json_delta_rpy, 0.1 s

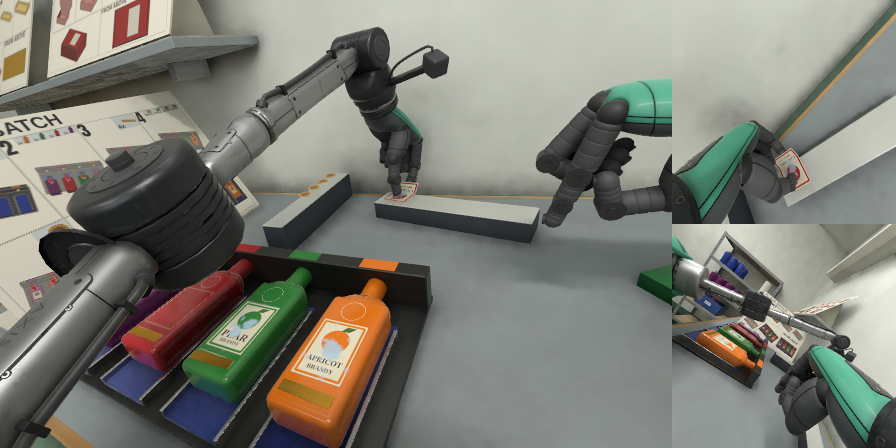R 538 7 116, 0 57 -82, 0 82 57, 0, tips 21 44 80, 18 47 124, 6 44 75, -10 40 67, -22 39 60. L 754 205 53, -23 5 -97, -95 20 24, 13, tips 15 -27 124, 16 -66 125, 6 -43 73, -10 -40 65, -22 -39 59. Base. Head 29 7. Camera 254 44 254, 76 47 -44, 44 -88 -18

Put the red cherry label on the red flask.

{"left": {"grip": 0.16, "thumb": {"thumb_x": 0.0, "thumb_y": 1.6, "thumb_z": 1.3}, "index": {"index_x": -0.5, "index_y": -1.9, "index_z": 0.8}, "middle": {"middle_x": 0.1, "middle_y": 0.1, "middle_z": 1.0}, "ring": {"ring_x": 0.0, "ring_y": 0.0, "ring_z": 1.3}}}
